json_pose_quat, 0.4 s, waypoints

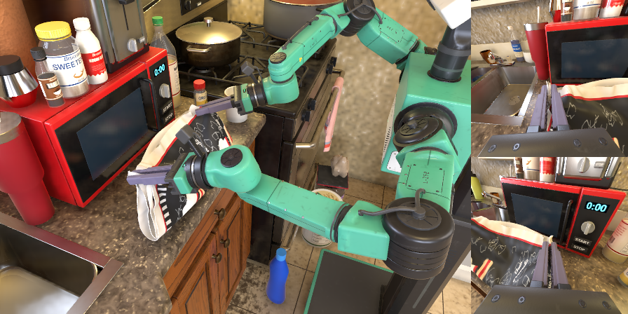R 597 152 152, 87 40 -29, 41 -91 0, 5. L 594 442 153, 94 13 -32, 13 -99 0, 6. Camera 202 842 622, 31 -72 -62, -92 -39 0
{"right": {"position": [0.597, 0.152, 0.152], "rotation": [0.127, -0.784, -0.170, -0.583], "gripper": 0.005}, "left": {"position": [0.594, 0.442, 0.153], "rotation": [0.040, -0.811, -0.055, -0.581], "gripper": 0.006}}

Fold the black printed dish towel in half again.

{"right": {"position": [0.637, 0.152, 0.110], "rotation": [0.121, -0.812, -0.178, -0.543], "gripper": 0.000}, "left": {"position": [0.634, 0.442, 0.111], "rotation": [0.039, -0.839, -0.057, -0.540], "gripper": 0.004}}
